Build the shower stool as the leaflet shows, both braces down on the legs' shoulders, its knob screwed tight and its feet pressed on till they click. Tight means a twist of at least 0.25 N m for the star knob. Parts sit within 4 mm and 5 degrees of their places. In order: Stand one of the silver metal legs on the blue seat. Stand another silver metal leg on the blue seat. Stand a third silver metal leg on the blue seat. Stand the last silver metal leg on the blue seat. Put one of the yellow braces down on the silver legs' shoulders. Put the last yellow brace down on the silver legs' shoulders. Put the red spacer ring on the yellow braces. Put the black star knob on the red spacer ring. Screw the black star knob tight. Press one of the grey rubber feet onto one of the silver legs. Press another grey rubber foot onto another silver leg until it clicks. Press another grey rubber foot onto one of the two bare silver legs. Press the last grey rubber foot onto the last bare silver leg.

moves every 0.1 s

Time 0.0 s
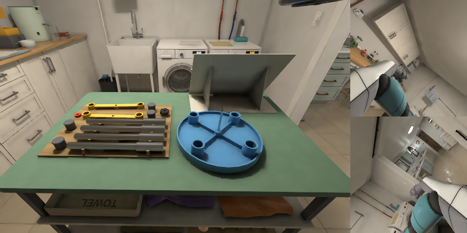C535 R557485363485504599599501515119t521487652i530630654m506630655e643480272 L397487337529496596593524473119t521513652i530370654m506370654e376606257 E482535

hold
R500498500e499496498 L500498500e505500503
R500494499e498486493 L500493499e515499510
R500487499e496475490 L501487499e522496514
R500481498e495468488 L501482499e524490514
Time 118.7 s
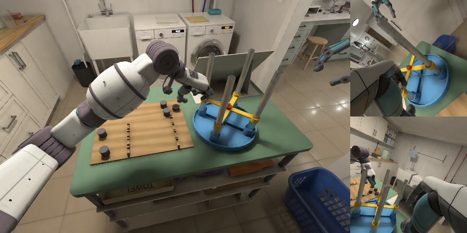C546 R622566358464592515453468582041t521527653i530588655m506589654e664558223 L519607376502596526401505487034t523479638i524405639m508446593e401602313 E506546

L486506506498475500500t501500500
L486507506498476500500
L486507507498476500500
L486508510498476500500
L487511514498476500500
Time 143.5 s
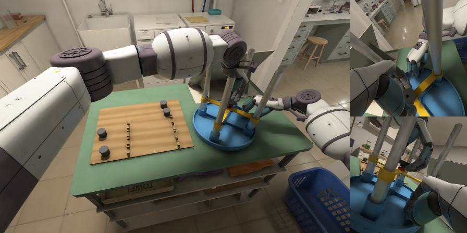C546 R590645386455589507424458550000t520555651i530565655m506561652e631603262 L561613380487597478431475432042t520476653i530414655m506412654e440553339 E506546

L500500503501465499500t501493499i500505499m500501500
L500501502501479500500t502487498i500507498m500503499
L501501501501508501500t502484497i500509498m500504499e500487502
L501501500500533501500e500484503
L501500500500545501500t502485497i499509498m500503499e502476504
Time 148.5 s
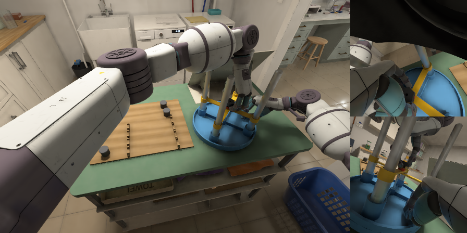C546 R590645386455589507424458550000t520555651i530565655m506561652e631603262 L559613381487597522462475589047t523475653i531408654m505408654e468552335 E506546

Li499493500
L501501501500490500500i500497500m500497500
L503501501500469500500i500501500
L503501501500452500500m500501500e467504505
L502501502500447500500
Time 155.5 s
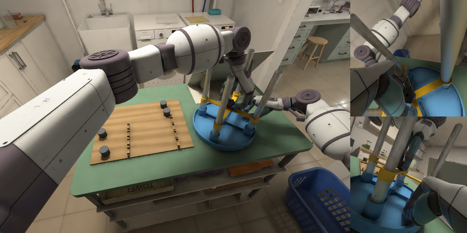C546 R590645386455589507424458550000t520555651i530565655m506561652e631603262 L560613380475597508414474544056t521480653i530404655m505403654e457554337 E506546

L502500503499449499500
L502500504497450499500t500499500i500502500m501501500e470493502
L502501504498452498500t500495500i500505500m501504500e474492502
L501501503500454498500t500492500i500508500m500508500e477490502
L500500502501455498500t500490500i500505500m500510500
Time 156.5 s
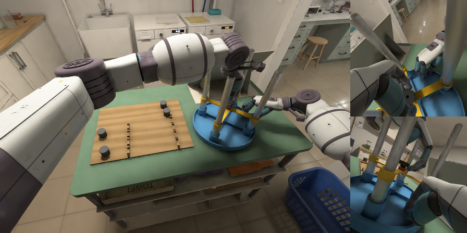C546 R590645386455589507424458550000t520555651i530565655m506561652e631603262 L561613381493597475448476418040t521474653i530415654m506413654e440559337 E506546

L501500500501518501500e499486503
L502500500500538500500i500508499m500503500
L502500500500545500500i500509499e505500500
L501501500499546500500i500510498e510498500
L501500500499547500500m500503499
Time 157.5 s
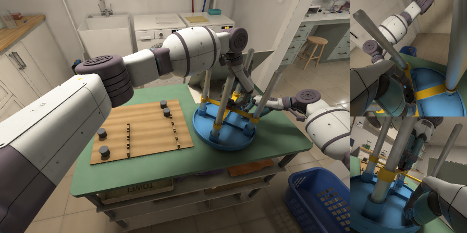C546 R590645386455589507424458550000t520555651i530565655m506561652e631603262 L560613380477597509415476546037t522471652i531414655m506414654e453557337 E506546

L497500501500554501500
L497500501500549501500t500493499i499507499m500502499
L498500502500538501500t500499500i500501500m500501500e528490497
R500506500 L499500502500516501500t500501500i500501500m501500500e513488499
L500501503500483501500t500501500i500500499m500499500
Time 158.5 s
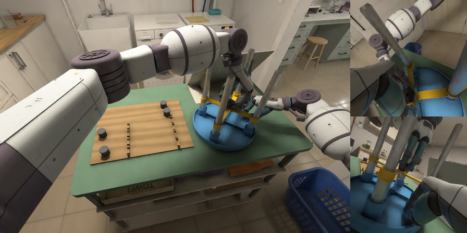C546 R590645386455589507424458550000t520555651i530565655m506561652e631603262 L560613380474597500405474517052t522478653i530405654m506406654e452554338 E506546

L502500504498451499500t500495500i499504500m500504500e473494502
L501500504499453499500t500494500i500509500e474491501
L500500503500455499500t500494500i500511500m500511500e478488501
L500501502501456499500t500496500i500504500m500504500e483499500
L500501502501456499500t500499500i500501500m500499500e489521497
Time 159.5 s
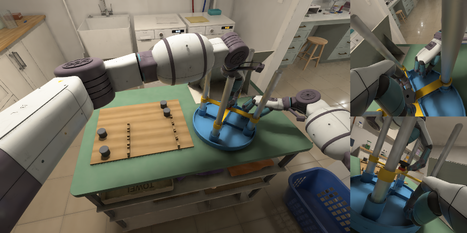C546 R590645386455589507424458550000t520555651i530565655m506561652e631602262 L560613381490597477440476424038t520473653i530414654m505415654e440559338 E506546

L503500500500545500500e503481503
L502500499499547500500e508479503
L502500499500547500500t503485497
L501501499499547500500
L500501499499548500500e524506499
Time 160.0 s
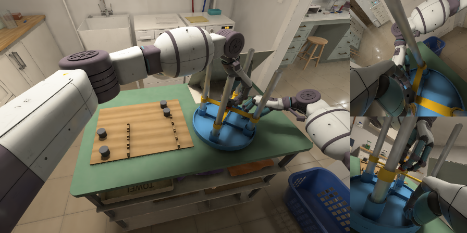C546 R590645386455589507424458550000t520556651i530565655m506561652e631603262 L560613380477597490404476484037t521472653i531414654m505415654e445554338 E506546

L500500498500549500500
L499500498502550500500
L498501498502551500500t500487498i499511498e532499497
L497501499501552501500
L497500500500551501500t501491499i499509499
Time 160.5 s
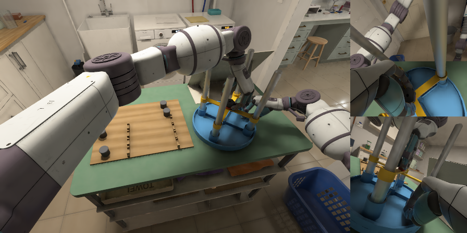C546 R590645386455589507424458550000t520556651i530565655m506561652e631603262 L560613380482597516433476571037t520471653i530412654m505414654e459555337 E506546

L498501501500541501500t501497499i500504499m500502499e531492497
L498501502500528502500t501501500i501500500m500501500
L498501502500515502500m500499500e512489499
Lt501501500i500499500
Lt501501500m500499500
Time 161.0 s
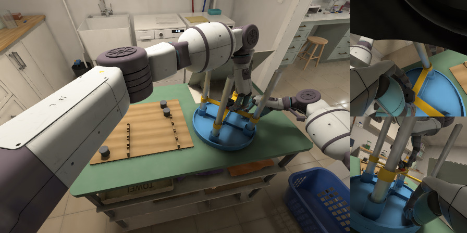C546 R590645386455589507424458550000t520556651i530565655m506561652e631603262 L559612380488597521463476590041t521472653i531410655m505412655e468551336 E506546

Lt501503500i500498500m501498500
Lt500507500i500494499m501492499
Li499492499m501491499
L501501501501495500500t500505500i499495500
L502501501501475500500i499499500m500498500
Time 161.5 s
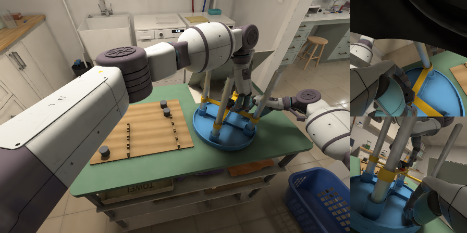C546 R590645386455589507424458550000t520556651i530565655m506561652e631602262 L559612381486597521458475587057t521479653i530402654m506402654e468551336 E506546

L503501501500456500500i500501501m500501501
L502501502500447500500e463503505
L502500502500447499500i500501500
L502500503500448499500e465497504
L502501503498449499500
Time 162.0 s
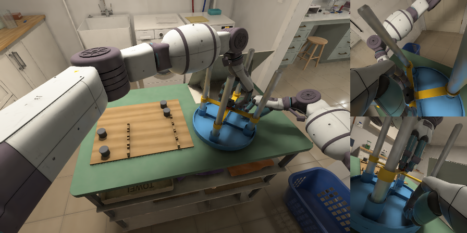C546 R590645386455589507424458550000t520556651i530565655m506561652e631603262 L560613380473596501406474520056t521480653i530404654m506403655e452553338 E506546

L502500504497451498500t500497500i500503500m500503500e472493502
L502501504499453498500t500494500i500506500m500507499e473491501
L501501503500455498500t500491500i500509500m500510499e479488502
L501500502501456499500t500491500i500504500m500505500e482494500
L500501502501456499500t500502500i500504500m500504500e487515498
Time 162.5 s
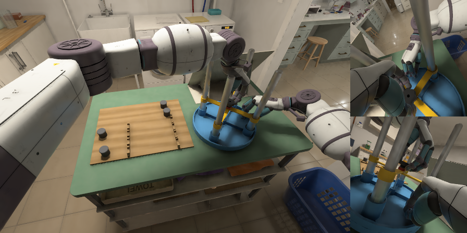C546 R590645386455589507424458550000t520556651i530565655m506561652e631603262 L560613381483597481420475446041t520473653i530411655m506412654e441548339 E506546

L501501502501457499500t501500500i500502500m500499500e495536496
L500502503501463499500t502493499i500505499m500501499e500531496
L500501503501474500500t502486498i500507498m500503499
L501500501501501501500t502485497i500507498e500487502
L502501500500528501500t502484497i500508499m500504500e500485502
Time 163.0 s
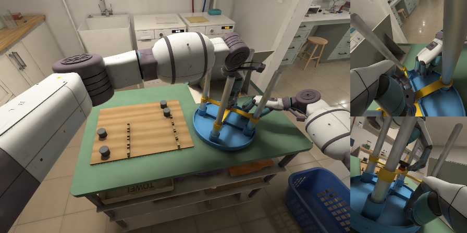C546 R590645386455589507424458550000t520556651i530565655m506561652e631602262 L561613381491597477443476422038t521473653i530414654m506415653e440557338 E506546

L502500500500543500500m500503500
L502500500499546500500i500509498
L501501499499546500500e513503500
L501500499499547500500e517498501
L500500499500548500500
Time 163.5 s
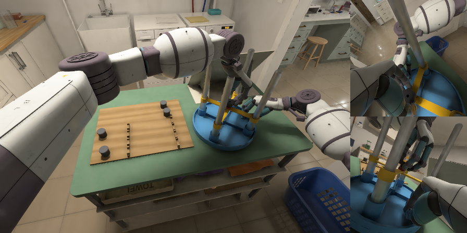C546 R590645386455589507424458550000t520556651i530565655m506561652e631602262 L560613380477597491404476487037t522472653i530414654m505415654e444555338 E506546

L500500499500548500500
L499500499501550500500e530501498
L498501499502552500500
L497500499502553501500
L497501500500553501500t500490498m501504498e539492496
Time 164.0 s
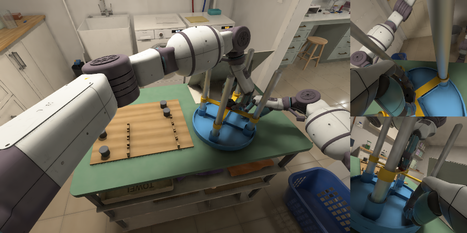C546 R590645386455589507424458550000t520556651i530565655m506561652e631603262 L560613380480597513424476560037t521470653i530413654m505414654e457557337 E506546

L498500501499545502500t500496499i500505499m500502499
L498500502500532502500t501500500i500499500m500501500e525488497
L499501502500503502500t501501500m500500501
L500500503500470501500t501501500i500499500m500499500e481498504
L501501503500450501500
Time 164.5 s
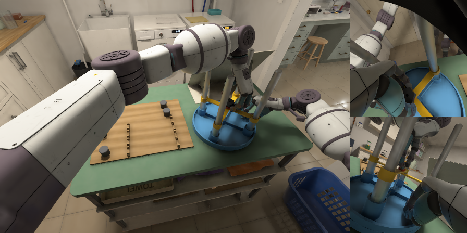C546 R590645386455589507424458550000t520556651i530565655m506561652e631603262 L559613380481597516436475573041t522472653i531410654m505411655e464554336 E506546

L502500503501446500500t500502500i500499500m500499499e461500505
L503501503500447499500t500506500i500495500m500495499
L503500504499448499500t500508500i499492500m500491500
L502501504497449499500t500499500i499500500m501500500e470496502
L502500503498452498500t500495500i499506500e473491502
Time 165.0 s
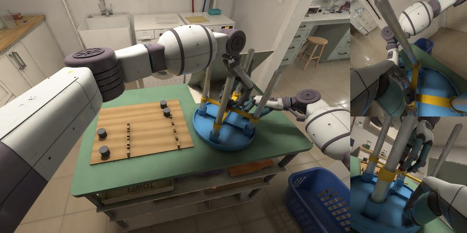C546 R590645386455589507424458550000t520556651i530565655m506561652e631602262 L560613381475596492404474494050t522476653i530405654m506407654e448553338 E506546

L501500503500454498500i500511500m500508500
L501501502501455499500t499496500i500505500
L501501502501456499500t500502500i500499500m500504500e486507499
L501501502501456499500t501498500i500502500m500499500e492530496
L501501502501460499500t502492499i500506499m500501500e498536495
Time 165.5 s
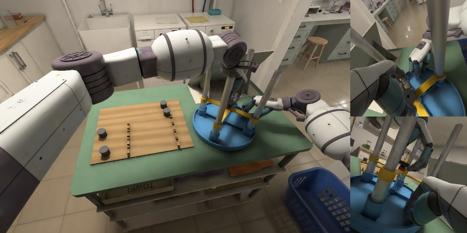C546 R590645386455589507424458550000t520556651i530565655m506561652e631603262 L561613381489597477435475428042t521474653i530412655m506412654e440555338 E506546

L501501502501468499500t502485498i500510498m500502499
L502500501501490500500t502485497i500509498m500504499e500494501
L502500500500519500500t502484497i499509498m500504499e500485503
L503500500500539500500t502484497e500482503
L502500500500546500500e504480503
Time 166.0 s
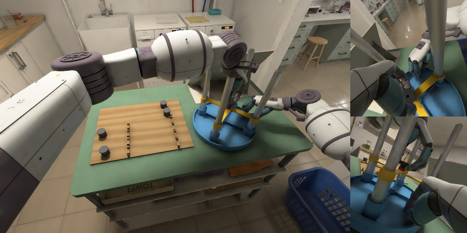C546 R590645386455589507424458550000t520556651i530565655m506561652e631602262 L561613381485597480424476439037t521472653i530414654m506416653e440555338 E506546

L502500499499547500500e510489501
L501500499499547500500i500510498
L501501499499547500500t500486497e521507499
L500501499500547500500
L499500499501549500500
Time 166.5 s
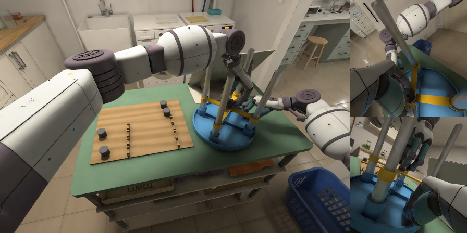C546 R590645386455589507424458550000t520556651i530565655m506561652e631603262 L560613380475597499404476515037t522471653i530413654m505415654e448554338 E506546

L498500499501551500500e531501498
L498501499501553500500
L498501500500554501500
L497501501500548501500t500493499i500507499m500503499e537493496
L498501501500536502500t500499500i500501500m500501500
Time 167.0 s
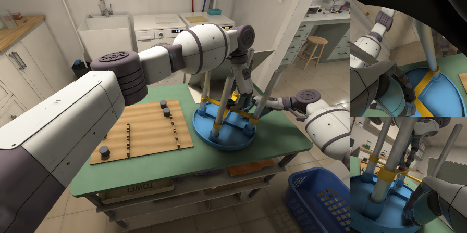C546 R590645386455589507424458550000t520556651i530565655m506561652e631603262 L559613380486597519450476583037t521470653i530412655m505413654e463555336 E506546

L498500502500523502500t500501500i500499500m500499500e518488498
hold
L499500502500503501500t500501500i500499500m500499500
Lt500502500
Lt500505500i500497500m500496500
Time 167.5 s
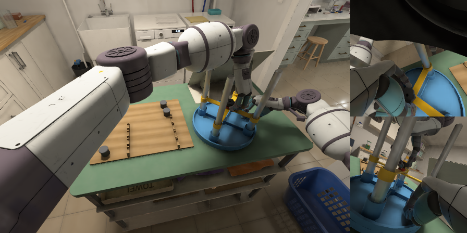C546 R590644386455589507424458550000t520556651i530565655m506561652e631602262 L559612381487597521463476589042t521472653i530409655m505411654e468551336 E506546

Lt500508500i500493499m501492499
Li499493499m501491499
Li500497500m501495500
R500507500 Li500501500m500499501
R500509500 Lm500501501
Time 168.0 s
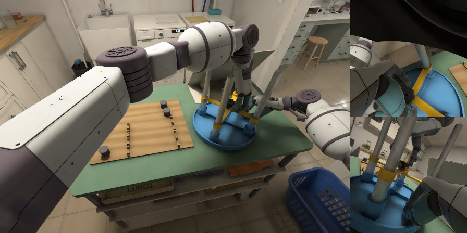C546 R590645386455589507424458550000t520556651i530565655m506561652e631602262 L559612381487597521463475589056t521480653i530403654m506402654e468551336 E506546

Li500501500
R500510500 L501502501m500501500
hold
hold
hold
L502501502500478500500
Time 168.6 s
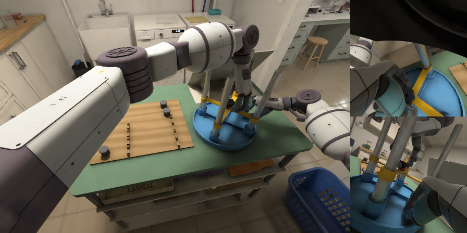C546 R590645386455589508424458550000t520556651i530565655m506561652e631603262 L559612381487597521463475589056t521480653i530404654m506403655e468551336 E506546

R500511500 L503501503500456500500e470504504
L502501503500446500500
L502500503500447499500e460499505
L503502503499448499500
R500512500 L502501504498449499500
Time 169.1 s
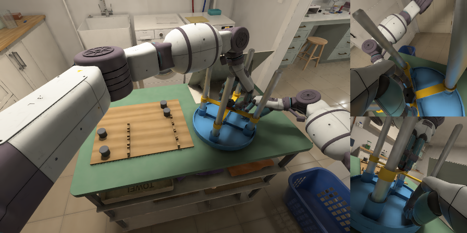C546 R590645386455589508424458550000t520556651i530565655m506562652e631603263 L560612381474596504408474531056t521480653i530404654m506403655e453552338 E506546

L502501505498451499500e471493502
L501501505499453498500e473488502
L501501504500455498500e477486501
L501501503500455499500t500497500i500503500m500504500
L500501503501456499500t500493500i500507500m500507500e488504500
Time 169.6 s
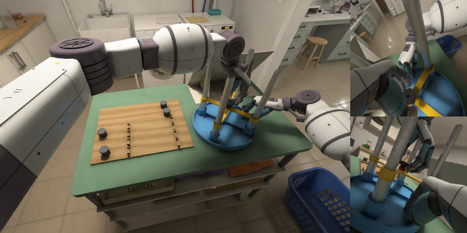C546 R590645387455589508424458550000t520556651i530565655m506562652e631603263 L561613381481597482415475453055t521479653i530404654m506404655e442547339 E506546

L501502503501457499500t500490500i500510500m500510500e492527498
L500502504501463499500t500489500i500511500m500510500e497529497
L500501504501471500500t501498500i500501500m500501500
L500500504501483501500t502489498i500504499m500500499
Lt503478494i499510496m500503497
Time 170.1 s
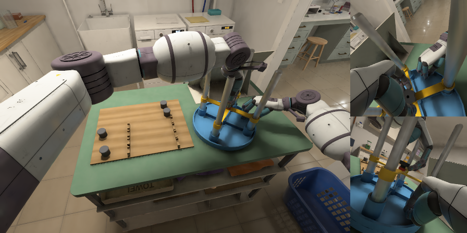C546 R590645386455589508424458550000t520556651i530565655m506562652e631603263 L561613381495597476454476414040t521473653i530413654m506413654e440555338 E506546

L501501503500499500500t503474493i499514496m500506497
Lt503472492i499517496m500509498
L502500503500501500500
L502501503500515501500m501507499e500492501
L502501502499533501500i500516496
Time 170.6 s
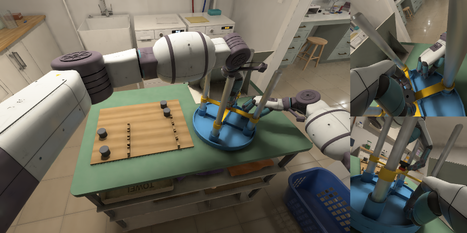C546 R590645387455589508424458550000t520556651i530565655m506562652e631603263 L561613381493597477449477417036t521472653i529415654m505416653e440554339 E506546

L502501501499544501500
L502501501499547500500e507505500
L501501500499547500500
L501501500499547500500
L501501500499548501500
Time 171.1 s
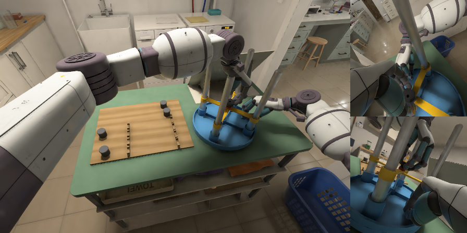C546 R590645386455589508424458550000t520556651i530565655m506562652e631603263 L560612381478597489405476478036t522471653i530414654m506415654e444556338 E506546

L500501500500549501500e528503498
L499501499502551501500
L498501500502552501500e532496498
L498502501500547501500
L499501502499529502500
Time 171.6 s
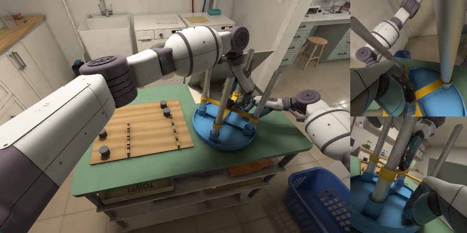C546 R590645386455589508424458550000t520556651i530565655m506562652e631603263 L560613380479597511418476552036t521470653i531414654m506415654e457557337 E506546

hold
L499501503500502502500
hold
hold
L501502502500500500500t502475493i499518495m500509497
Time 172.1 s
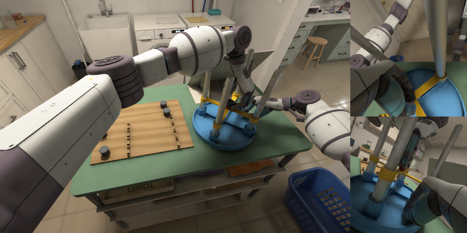C546 R590645386455589508424458550000t520556651i530565655m506562652e631603263 L560613380480597513428476565036t521470653i531414655m506414654e460557337 E506546

hold
hold
hold
L501502502500500500500
hold
hold
